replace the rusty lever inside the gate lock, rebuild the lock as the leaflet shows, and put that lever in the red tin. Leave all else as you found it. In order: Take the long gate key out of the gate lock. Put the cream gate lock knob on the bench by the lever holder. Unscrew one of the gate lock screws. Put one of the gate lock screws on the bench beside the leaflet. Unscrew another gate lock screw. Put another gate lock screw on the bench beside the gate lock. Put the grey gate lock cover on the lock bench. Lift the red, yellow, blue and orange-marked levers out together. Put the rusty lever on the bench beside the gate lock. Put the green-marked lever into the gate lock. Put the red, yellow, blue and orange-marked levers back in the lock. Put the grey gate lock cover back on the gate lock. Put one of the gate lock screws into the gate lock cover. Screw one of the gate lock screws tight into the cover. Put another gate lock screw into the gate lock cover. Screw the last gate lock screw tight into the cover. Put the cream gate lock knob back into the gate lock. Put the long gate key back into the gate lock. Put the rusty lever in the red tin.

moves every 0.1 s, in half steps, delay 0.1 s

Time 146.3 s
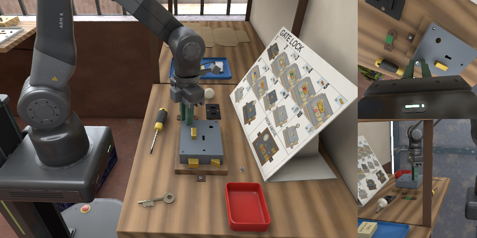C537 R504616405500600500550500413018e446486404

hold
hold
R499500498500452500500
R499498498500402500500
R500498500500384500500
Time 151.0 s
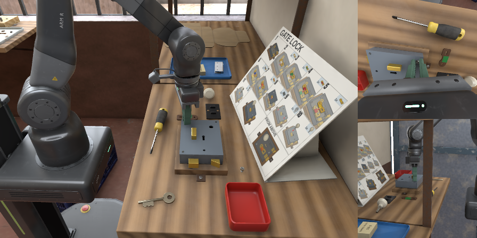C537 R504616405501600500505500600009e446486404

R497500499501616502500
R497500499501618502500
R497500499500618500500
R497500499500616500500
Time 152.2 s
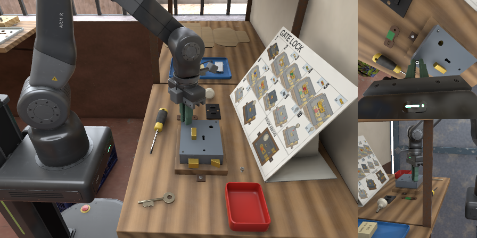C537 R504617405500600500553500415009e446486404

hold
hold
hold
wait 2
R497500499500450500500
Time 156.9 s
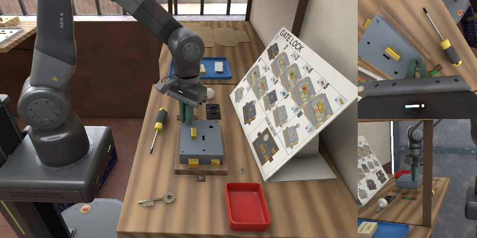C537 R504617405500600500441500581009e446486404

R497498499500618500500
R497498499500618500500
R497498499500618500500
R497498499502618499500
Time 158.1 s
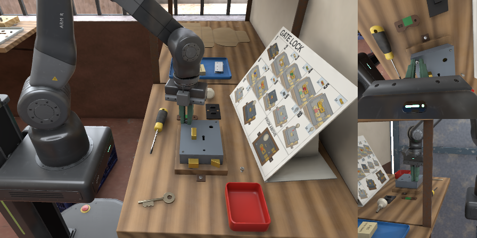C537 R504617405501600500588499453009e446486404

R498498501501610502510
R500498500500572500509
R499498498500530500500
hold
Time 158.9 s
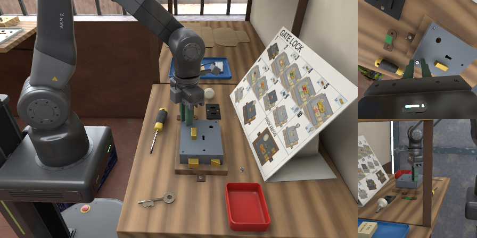C537 R504617405500600500550500413018e446486404

hold
R499500498500452500500
R499500498500402500500
R499498498500384500500
R498498501502382499500
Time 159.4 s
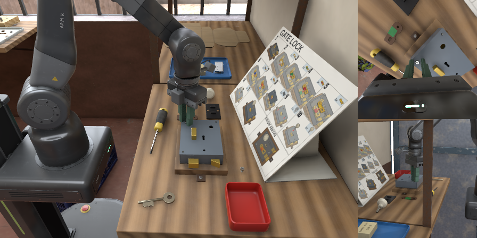C537 R504617405500600500584500446018e446486404

R498500501502382499500
R499500498500384500500
R499498498500384500500
R500498500500382500500
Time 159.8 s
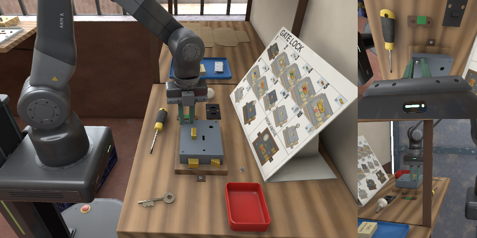C537 R504617405500600500595500532018e446486404

R500500500499382498500
R497500499500382500500
R497498499500384500500
R499498498500384500500
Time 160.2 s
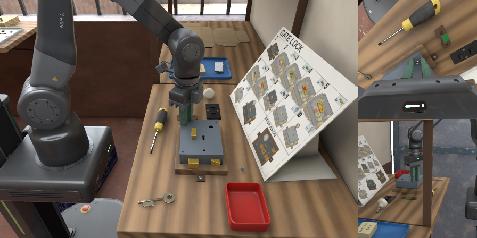C537 R504617405500600500534500594018e446486404

R499500498500382500500
R500500500500382500500
R498500501500384500500
R497498499499384498500
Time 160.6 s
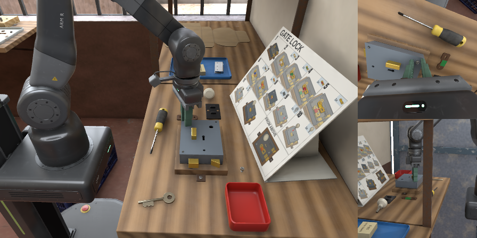C537 R504617405500600500448500585018e446486404

R499498498499382498500
R500500500500382500500
R500500500500384500500
R499498498500384500500
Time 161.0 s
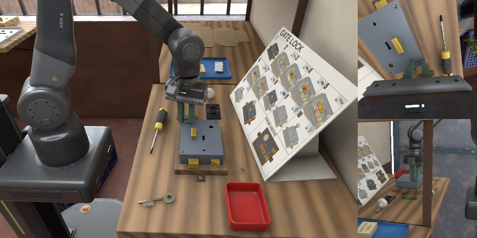C537 R504617405500600500401500512018e446486404

R497498499500382500500
R497500499500382500500
R500500500499384498500
R500500500499384498500
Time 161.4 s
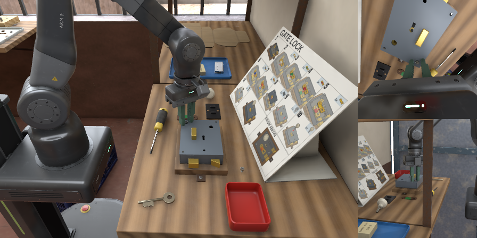C537 R504617405500600500428500430018e446486404

R497498499500382500500
R497498499500390500482
R499500498500430500500
R499500498500470500500
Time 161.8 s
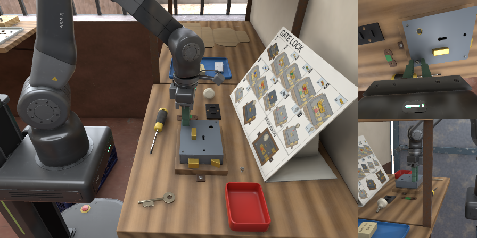C537 R504617405500600500503500400018e446486404

hold
hold
R500498500500500500500
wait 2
R500498500500550500500
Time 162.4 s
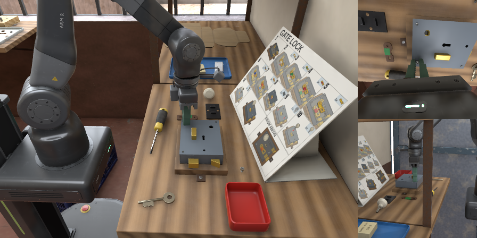C537 R504617405500600500510500400010e446486404

R500498500500600500500
R499498498500616500500
R499498498499616498500
R499498498499616498500
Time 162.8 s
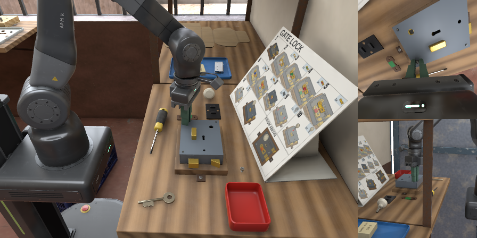C537 R504617405500600500443500418010e446486404

R499498498500618500500
R499498498500618500500
R499498498500618500500
R499498498500618500500
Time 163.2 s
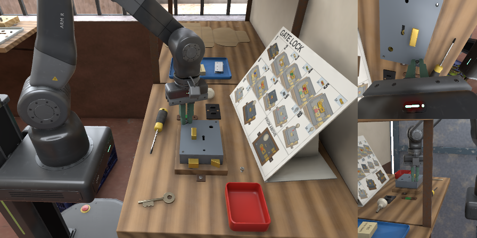C537 R504617405500600500400500493010e446486404

R499498498500616500500
R499498498500616500500
R499498498500618500500
R499498498500618500500
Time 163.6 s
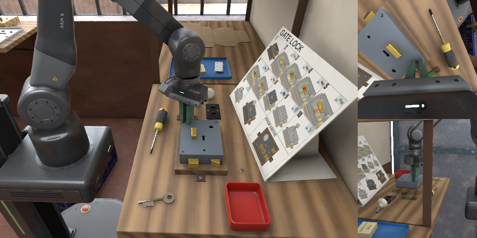C537 R504617405500600500432500574010e446486404

R497498499500618500500
R497498499500618500500
R497498499500616500500
R497498499500616500500
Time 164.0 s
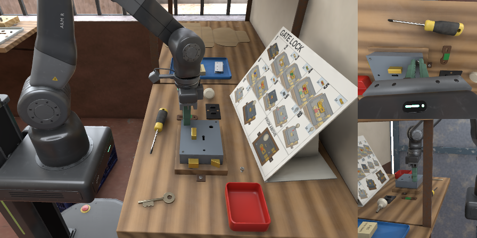C537 R504617405500600500516500599010e446486404

R497498499500618500500
R499498498502618499500
R499498498502618499500
R497498499500618500500
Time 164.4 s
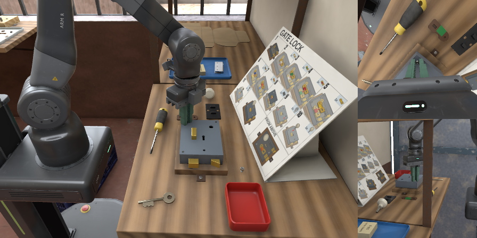C537 R504617405500600500587499550010e446486404

R497498499500618500500
R497500499500618500500
R499500498500618500500
R499500498500618500500
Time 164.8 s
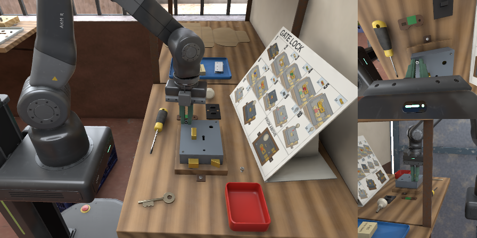C537 R504617405500600500593500463009e446486404

R498500501500610500510
R500500500500572500509
R500500500500530500500
R500500500500510500500
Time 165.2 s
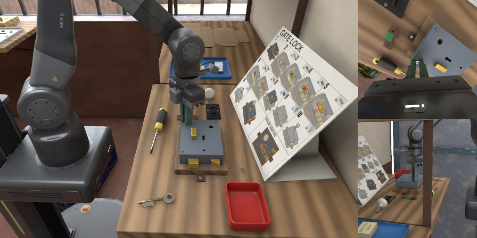C537 R504617405500600500551500414009e446486404

hold
hold
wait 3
R497492499
R501482497502496499500
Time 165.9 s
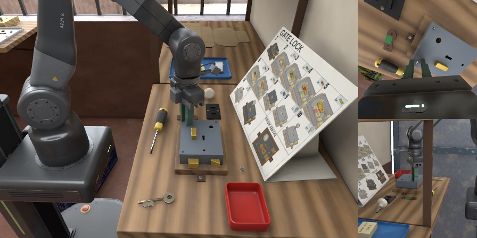C537 R504617405500600500549500413018e446486404

R516470481502474499500
R535464462500450500500
R555472445499424498500
R569484432499404498500
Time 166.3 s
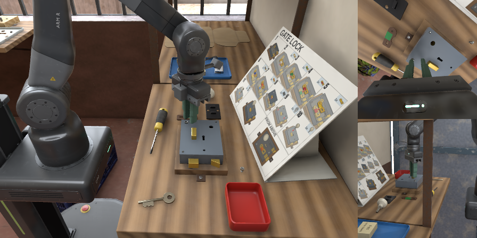C537 R509610400500600500571500430018e446486400

R574496425500396500500
R574504425498396501500
R574514425497396499500
R571522428499398498500
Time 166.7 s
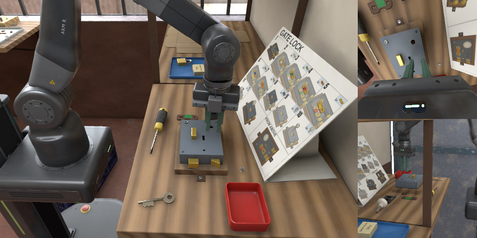C537 R526610383500600500600500500018e460491395

R565538434500406500500
R554548443499420498500
R535548465499448498500
R514538484499474498500
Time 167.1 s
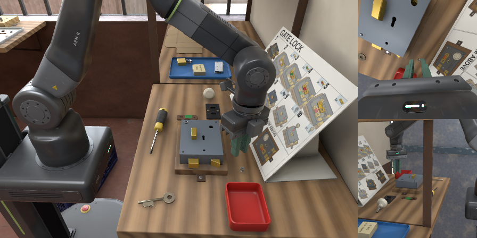C537 R539619369500600500580500561018e474500389

R502522496
hold
R498498501500500500500
hold
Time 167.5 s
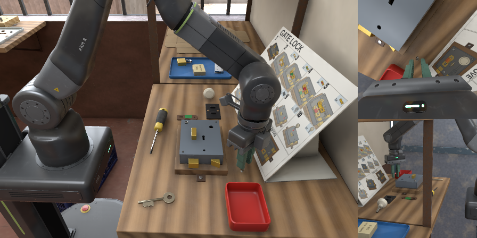C537 R541624368500600500575500566018e476501389

hold
R497510499
R497520502
R498522501
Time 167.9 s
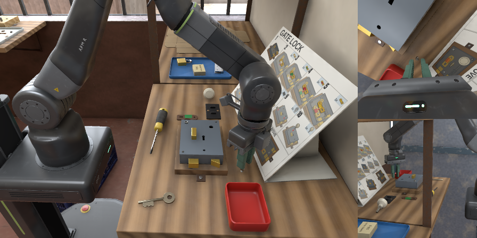C537 R540625368500600500575500566018e478502389

R498518501
R497510499
hold
hold
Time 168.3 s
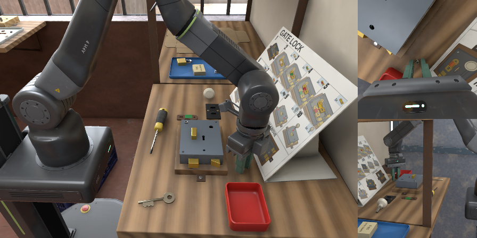C537 R540629368500600500575500566018e479503389

R500498500500500500482
hold
hold
hold
hold
